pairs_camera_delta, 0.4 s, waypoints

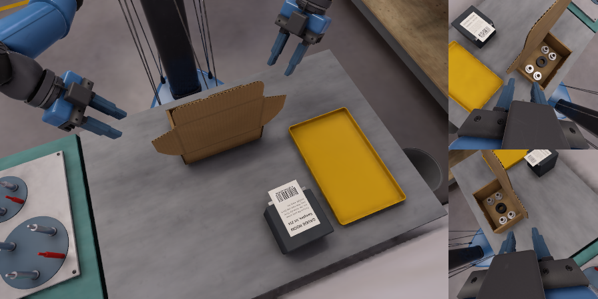R -226 -54 573, 62 36 70, -7 91 -41, 36. L 130 -193 624, -33 72 62, -78 -57 25, 36. Base. Camera 724, -4 -41 -91

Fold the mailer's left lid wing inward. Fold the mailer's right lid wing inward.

R: position x=+28 y=+22 z=-1 rotation rx=-0.1 ry=-6.2 rz=-10.9 | L: position x=+41 y=+31 z=-6 rotation rx=-2.3 ry=+6.8 rz=+17.4 | base forward=+0 left=+0 turn_left=+0.0
